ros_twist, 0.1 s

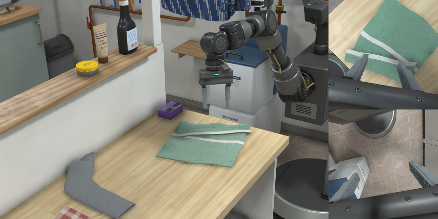R 313 51 207, 0 0 -100, 0 100 0, 110. L 147 783 129, -15 19 -97, 79 61 0, 65. Camera -604 2133 879, 52 -73 -44, -82 -57 -4

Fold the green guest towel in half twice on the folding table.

right_twist: {linear: {x: 0.000, y: 0.000, z: 0.000}, angular: {x: 0.00, y: 0.00, z: 0.00}}
right_gripper: {position: 0.110}
left_twist: {linear: {x: 0.013, y: -0.010, z: -0.113}, angular: {x: 0.07, y: 0.07, z: -0.04}}
left_gripper: {position: 0.065}
